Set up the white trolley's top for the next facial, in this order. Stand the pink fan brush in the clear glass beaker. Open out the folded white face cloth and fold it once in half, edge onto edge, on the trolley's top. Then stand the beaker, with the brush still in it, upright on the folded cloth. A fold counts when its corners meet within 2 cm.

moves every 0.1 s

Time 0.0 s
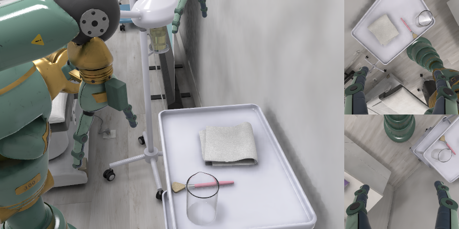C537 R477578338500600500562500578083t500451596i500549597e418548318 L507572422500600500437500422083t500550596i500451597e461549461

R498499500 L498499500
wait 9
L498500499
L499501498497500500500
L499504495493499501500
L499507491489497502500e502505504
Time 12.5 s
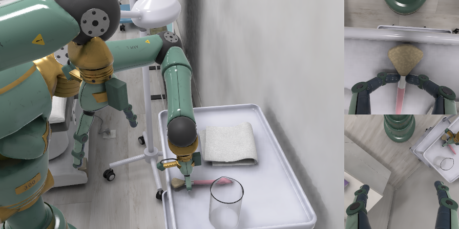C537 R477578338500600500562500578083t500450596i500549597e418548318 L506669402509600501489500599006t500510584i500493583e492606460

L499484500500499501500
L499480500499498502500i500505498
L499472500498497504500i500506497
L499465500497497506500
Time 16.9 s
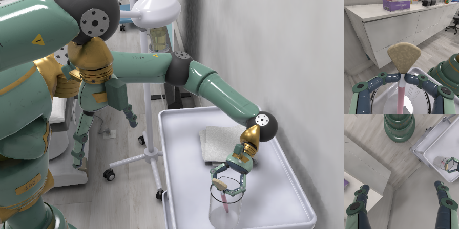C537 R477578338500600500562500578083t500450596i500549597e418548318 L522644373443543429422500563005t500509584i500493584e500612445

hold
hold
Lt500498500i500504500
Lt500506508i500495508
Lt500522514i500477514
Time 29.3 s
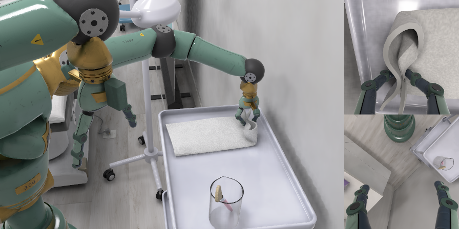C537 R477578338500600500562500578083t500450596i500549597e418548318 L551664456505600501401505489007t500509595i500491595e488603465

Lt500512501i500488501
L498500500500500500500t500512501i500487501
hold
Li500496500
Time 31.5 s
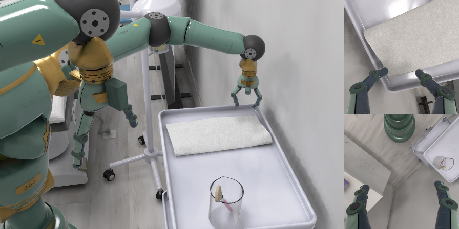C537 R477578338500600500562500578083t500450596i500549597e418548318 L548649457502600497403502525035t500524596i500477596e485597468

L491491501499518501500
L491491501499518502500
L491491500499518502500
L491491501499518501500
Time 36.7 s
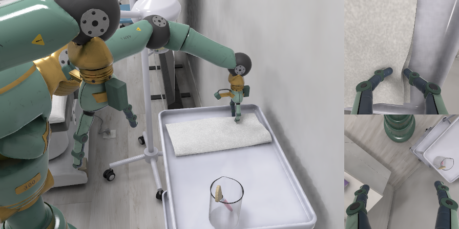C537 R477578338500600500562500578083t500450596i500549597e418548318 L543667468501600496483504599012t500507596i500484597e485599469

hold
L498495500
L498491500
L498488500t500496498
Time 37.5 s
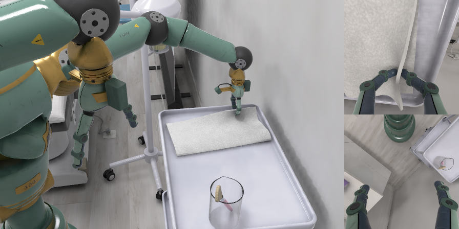C537 R477578338500600500562500578083t500450596i500549597e418548318 L543662468501600496483504599002t500503595i500490596e484597470

hold
hold
L499494495
L499488489
L500481483502500500500
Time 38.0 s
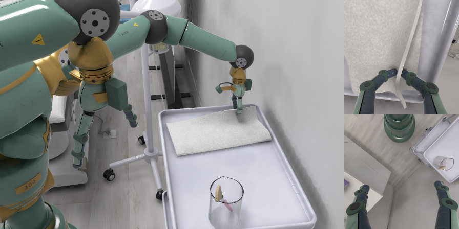C537 R477578338500600500562500578083t500450596i500549597e418548318 L544659465500600497483503599002t500503595i500490596e483596470

L501476477
L502476470502501500500
L503479465
L504484460
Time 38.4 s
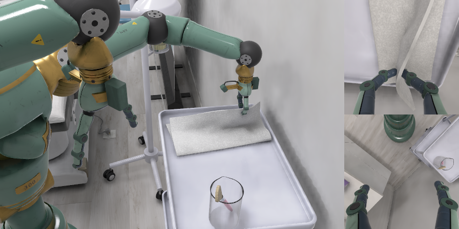C537 R477578338500600500562500578083t500450596i500549597e418548318 L545650451500600500484501599002t500503595i500490596e484596469

L504488457
L504493455
L504497454
L504503455
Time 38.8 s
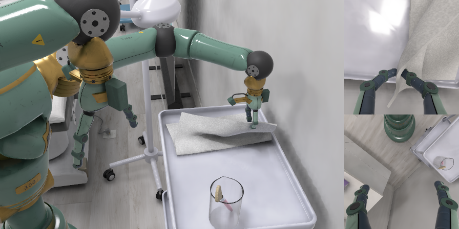C537 R477578338500600500562500578083t500450596i500549597e418548318 L547648434500600499484501599002t500503595i500490596e490602463

L503508457
L503512461
L503514467
L502515474
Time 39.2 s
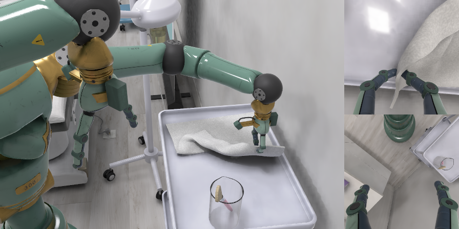C537 R477578338500600500562500578083t500450596i500549597e418548318 L550654416500600499484501599002t500503595i500490596e496609453

L501516480
L500518484
L499518486e505506487
L500516488
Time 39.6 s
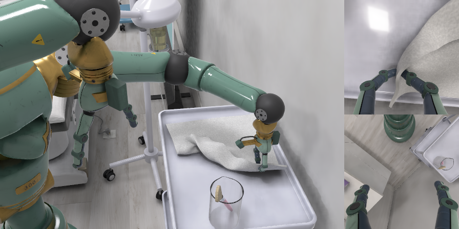C537 R477578338500600500562500578083t500450596i500549597e418548318 L550662409500600499484501599002t500503595i500490596e499612447

L500512491
L499507495
hold
hold
hold
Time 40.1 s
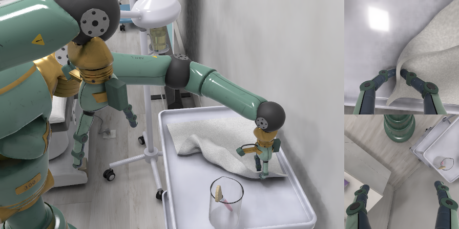C537 R477578338500600500562500578083t500450596i500549597e418548318 L551665407500600499484501599002t500503595i500490596e499614445

hold
Lt500497498i500507498
L498499500t500505500i500501500
Lt500513501i500493501
Lt500515501i500490501
Lt500512501
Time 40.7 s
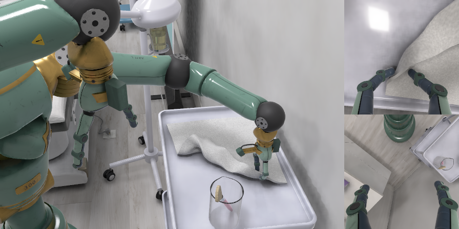C537 R477578338500600500562500578083t500450596i500549597e418548318 L550665407500600499484501599017t500514596i500486596e499614445

hold
hold
hold
L499495500
L498489500
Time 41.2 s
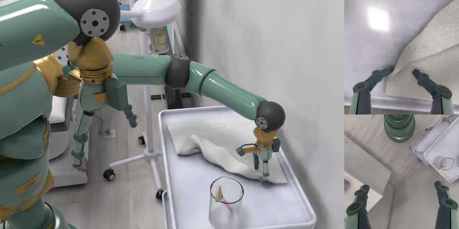C537 R477578338500600500562500578083t500450596i500549597e418548318 L551664407500600499484501599028t500520597i500481597e499614445

L497482501
L496476503
L491476508500503500500t500504500i500496500
L482480517501508502500
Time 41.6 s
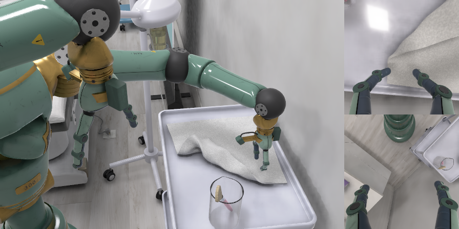C537 R477578338500600500562500578083t500450596i500549597e418548318 L549656409500600499486501599029t500521597i500480597e499610448

L473484524501512503500
L468485529500515503500
L465486532500516503500
L464486533500516503500
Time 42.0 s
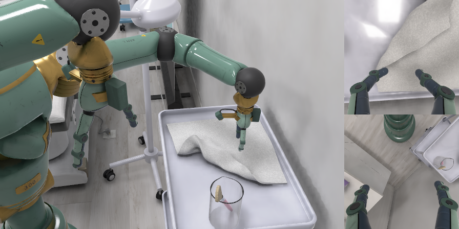C537 R477578339500600500562500578083t500450596i500549597e418548318 L536649421496600501507500600035t500524597i500477597e490602463

L465487532500516503500
L468488529501515503500
L474490523501511502500
L482493516500508501500
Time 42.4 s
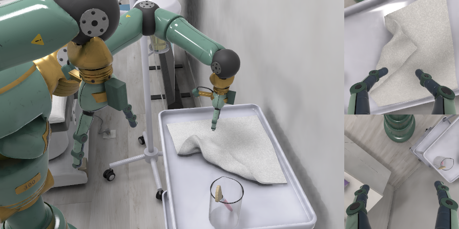C537 R477578338500600500562500578083t500450596i500549597e418548318 L523644434493600503528499596035t500524597i500477597e479590473

L489495509500505501500
hold
hold
L499499500
hold
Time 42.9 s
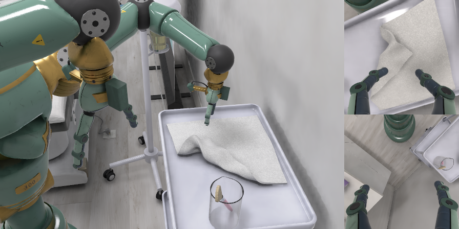C537 R477578338500600500562500578083t500450596i500549597e418548318 L521643436492600503532500595035t500524597i500477597e477587474

L499503502500499500500
L499509504499497499500
L499517508497494497500
L500527512496490495500
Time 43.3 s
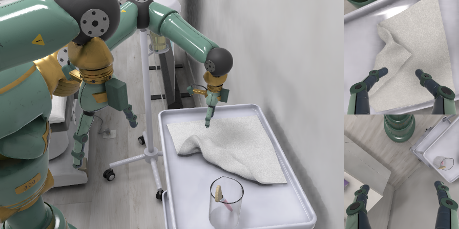C537 R477578338500600500562500578083t500450596i500549597e418548318 L521648438494600501527501596035t500524597i500477597e476587475

L500531513496490496500
L500528510497492497500
L500523506498495497500
L499520503
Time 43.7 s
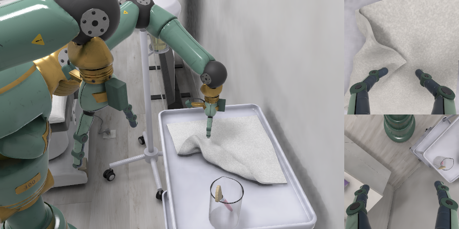C537 R477578338500600500562500578083t500450596i500549597e418548318 L522660442499600495516505599035t500524597i500477597e476587475

L498517501
L498515500
L499511500
hold
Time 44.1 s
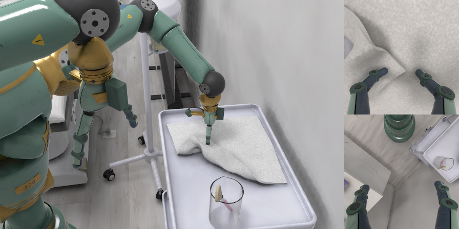C537 R477578338500600500562500578083t500450596i500549597e418548318 L522667443499600495515505599036t500524597i500477597e478590474

hold
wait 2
Lt500495500i500505501
hold
Lt500495500i500505500
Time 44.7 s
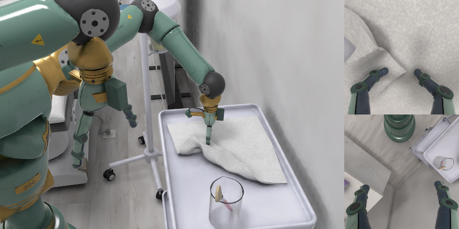C537 R477578338500600500562500578083t500450596i500549597e418548318 L522667443499600495515505599032t500521597i500478597e478590474

Lt500494500i500505500
L498500500t500494500i500506500
Lt500494500
Lt500494500i500506500
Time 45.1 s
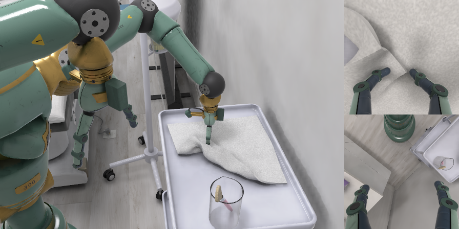C537 R477578338500600500562500578083t500450596i500549597e418548318 L522667442499600495515505599023t500515597i500480597e478590474

Lt500494500i500506500
Lt500494499
Lt500493499i500507499
Lt500494499
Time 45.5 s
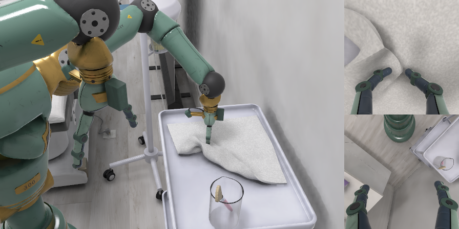C537 R477578338500600500562500578083t500450596i500549597e418548318 L522667442499600495515505599016t500510597i500482597e478590474

Lt500495500i500507499
Lt500495500
Lt500495500i500505500
Lt500495500i500505500
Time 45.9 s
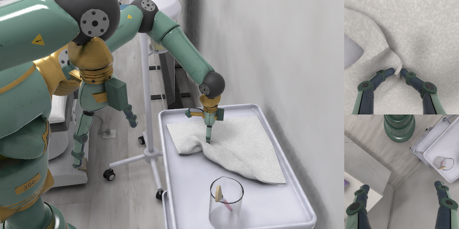C537 R477578338500600500562500578083t500450596i500549597e418548318 L522667442499600495515505599006t500503597i500486597e478590474

Lt500495500
Li500506499
Li500507499
Li500505500
Lt500493496i500508497
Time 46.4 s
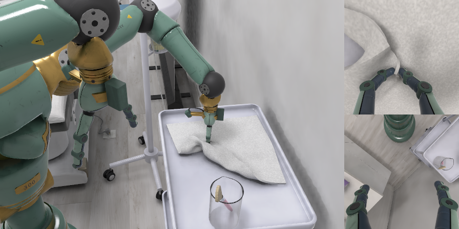C537 R477578338500600500562500578083t500450596i500549597e418548318 L522667442499600495515505599003t500501598i500487598e478590474

Lt500490494i500514494
hold
L499499500
L499495500
L499490500t500492496i500511497
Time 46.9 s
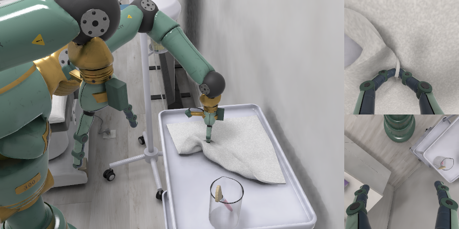C537 R477578338500600500562500578083t500450596i500549597e418548318 L522667443499600495515505599000t500498596i500489596e478589474

L498488500
L498488500
L499492500
Li500510496
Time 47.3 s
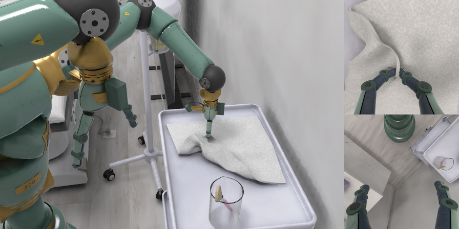C537 R477578338500600500562500578083t500450596i500549597e418548318 L522663443499600495516505599000t500499597i500490596e476588475

hold
hold
hold
L497493496501501500500
L495485490501502500500e497500502
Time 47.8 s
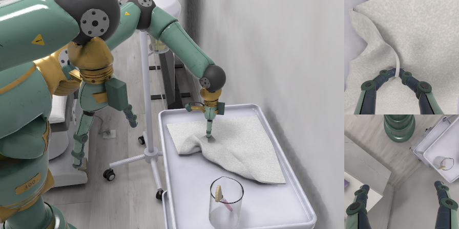C537 R477578338500600500562500578083t500450596i500549597e418548318 L522662442499600496516504599000t500499597i500490596e476587475

L491478484501504500500e497501502
L489475478501506500500
L486476470499509500500
L484480463496511500500
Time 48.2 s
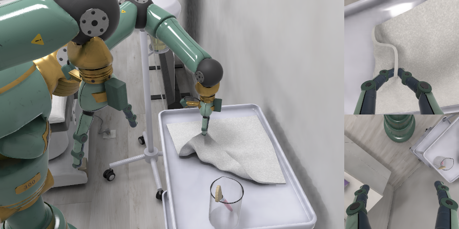C537 R477578338500600500562500578083t500450596i500549597e418548318 L519653434499600497523503597000t500498597i500490596e475587475

L482488459495513500500
L481496457495514500500
L481505459494513499500
L482512462494512499500
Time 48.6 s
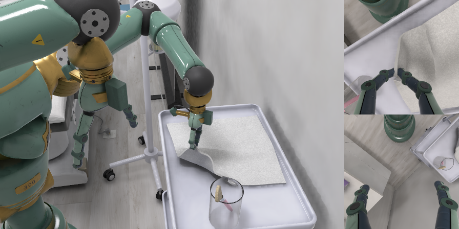C537 R477578338500600500562500578083t500450596i500549597e418548318 L510650414498599489543511589000t500498597i500490596e480592472

L485515469496510499500
L489516477497507500500
L492519483498505500500
L493521487498503499500
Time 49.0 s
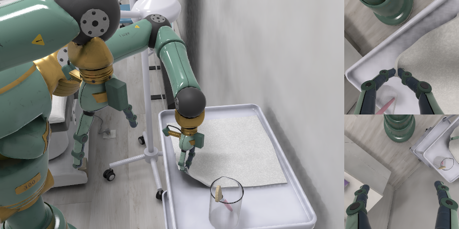C537 R477578338500600500562500578083t500450596i500549597e418548318 L505658403497599484554515583000t500498597i500490596e486599468

L494519490499503499500
L496514493499502500500
L497508496499501500500
hold
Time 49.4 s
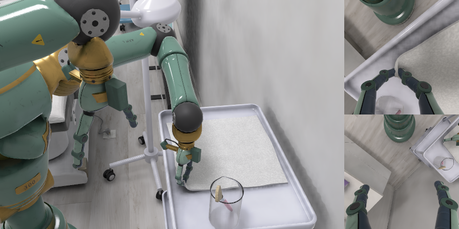C537 R477578338500600500562500578083t500450596i500549597e418548318 L504664400497598482556516581000t500498597i500490596e488603465

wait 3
Lt500495497i500508497
Lt500505499i500501499
Lt500517500i500494500
Lt500519499i500491500
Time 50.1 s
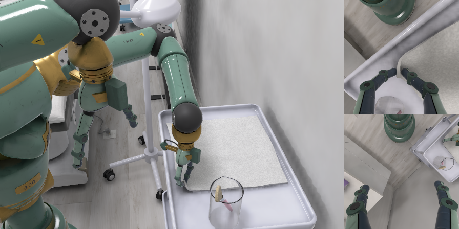C537 R477578338500600500562500578083t500450596i500549597e418548318 L504665400497598482556516581009t500508597i500488596e488603465

Lt500516500i500491501
Lt500508500
hold
Li500499500
L499495500
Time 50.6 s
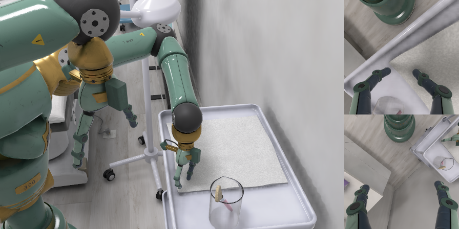C537 R477578338500600500562500578083t500450596i500549597e418548318 L504665400497598482556516581028t500520597i500481597e488603465

L499488502
L501481504t500507500i500493500
L503477505
L509477506502496501500
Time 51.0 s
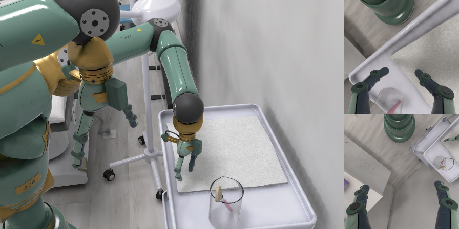C537 R477578338500600500562500578083t500450596i500549597e418548318 L505658402497598482556516581037t500525597i500476597e487599467

L518479508503489502500
L525482508504484502500
L528485509505483503500
L529485509505483503500
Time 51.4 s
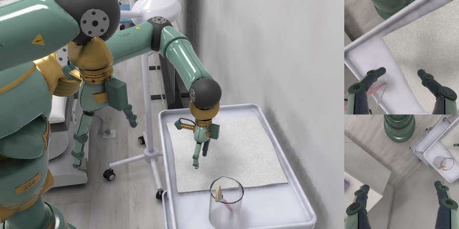C537 R477578338500600500562500578083t500450596i500549597e418548318 L515650405496599488538513592042t500527597i500474597e488599466

L530485509505483502500
L530486509505483502500
L530486509505483503500
L529486509505483503500
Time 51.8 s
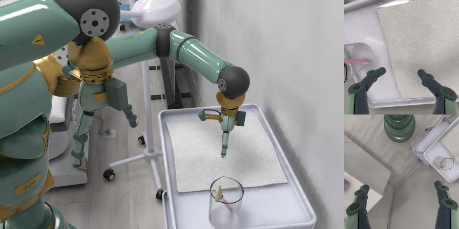C537 R477578338500600500562500578083t500450596i500549597e418548318 L529644409494600494513507599042t500527597i500474597e492602461

L529485509505484502500
L525487508505486502500
L518490506504489502500
L510494504502493501500
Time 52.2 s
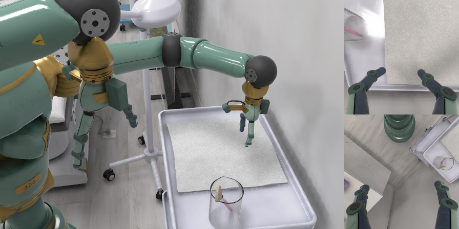C537 R477578338500600500562500578083t500450596i500549597e418548318 L540639413491600499492500600042t500527597i500474597e496604454

hold
hold
hold
L501505498501500499500t500501500i500499500
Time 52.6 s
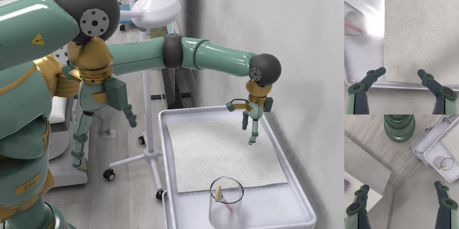C537 R477578338500600500562500578083t500450596i500549597e418548318 L541638413491600499489500599042t500527597i500474597e497604454

L504512496501500498500
L508521492501500497500
L511529490502500496500e506509486
L513534489502500495500
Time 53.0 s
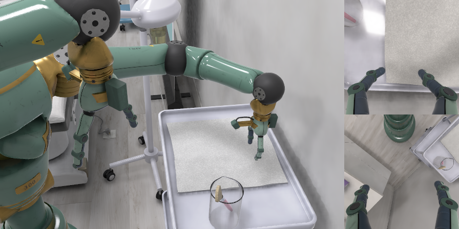C537 R477578338500600500562500578083t500450596i500549597e418548318 L545648410495600501489498599043t500528597i500473597e498607450

L513534488502500495500
L509529491502500497500
L505523495501500498500
L501519498
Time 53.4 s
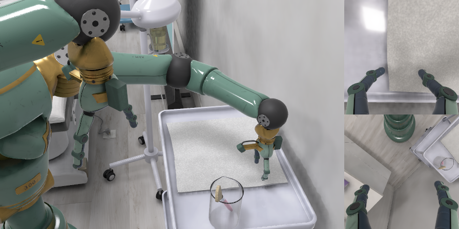C537 R477578338500600500562500578083t500450596i500549597e418548318 L550662406500600504489496599043t500528597i500473597e500613444

L499517499
L499515500
L499512500
L498506500
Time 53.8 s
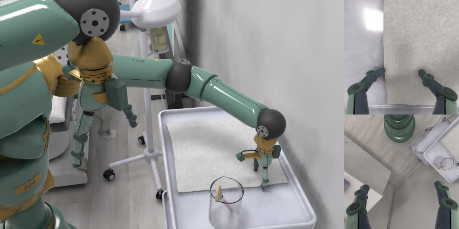C537 R477578338500600500562500578083t500450596i500549597e418548318 L551668406500600504489496599043t500528597i500473597e500615442

hold
hold
Lt500495500i500505501
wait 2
Lt500495500i500505500
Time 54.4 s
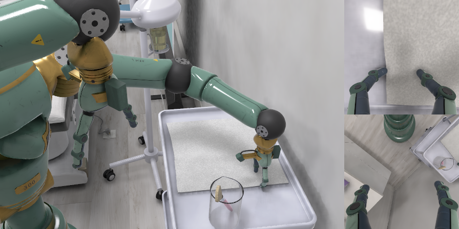C537 R477578338500600500562500578083t500450596i500549597e418548318 L551668406500600504489496599037t500525597i500476597e500615442

Lt500495500i500505500
Lt500495500i500505500
Lt500494499i500505500
Li500505500
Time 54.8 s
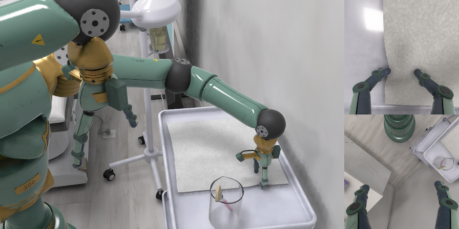C537 R477578338500600500562500578083t500450596i500549597e418548318 L551668406500600504489496599029t500521597i500481597e500615442

Lt500494500i500505500
Li500504500
Lt500495500i500504500
Lt500495500i500504501
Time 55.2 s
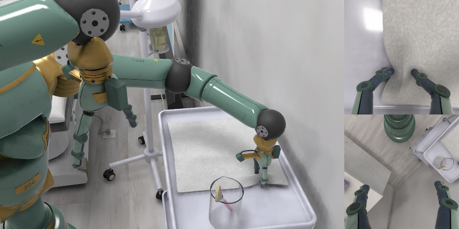C537 R477578338500600500562500578083t500450596i500549597e418548318 L550668406500600504489496599020t500517597i500486596e500615442

Lt500494500i500504501
Li500504501
Lt500494500i500505500
Lt500494500i500506500
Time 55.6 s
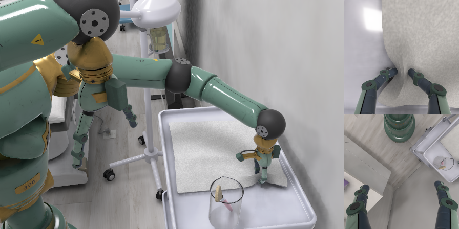C537 R477578338500600500562500578083t500450596i500549597e418548318 L550668406500600504489496599011t500513597i500491597e500615442

Lt500494500i500506500
Lt500494500i500505500
Lt500499499i500506499
Li500507499
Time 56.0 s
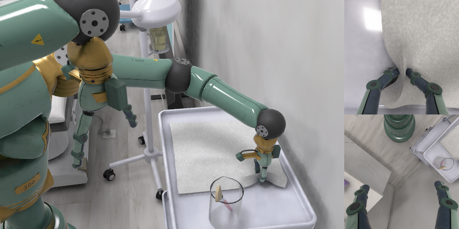C537 R477578338500600500562500578083t500450596i500549597e418548318 L551668406500600504489496599005t500511597i500495598e500615442

Li500507499
Li500507499
L498501500t500495499i500507497
Lt500490496i500512493
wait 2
L498500500
L498497500
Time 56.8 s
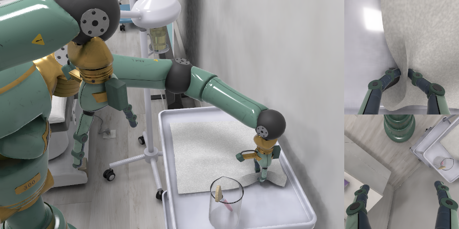C537 R477578338500600500562500578083t500450596i500549597e418548318 L551668406500600504489496599003t500511596i500497597e500615442

L498493500
L498490500
L498489500
hold
